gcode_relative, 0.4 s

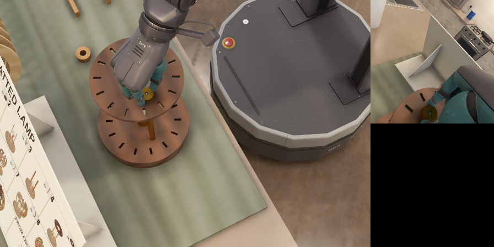R 681 328 1169, -4 3 -100, 94 34 -3, 4, tips 13 31 122, 17 65 123, 6 35 81, -8 30 74, -17 32 65. Base. Camera 835 809 2163, -17 -37 -91, -90 44 -1

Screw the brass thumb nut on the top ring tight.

G91 G1 X0.0 Y0.0 Z0.0 A0.0 B0.0 C0.0 S12.4
M100 (thumb) -3.2 -19.3 5.0
M100 (index) -2.0 19.7 4.0
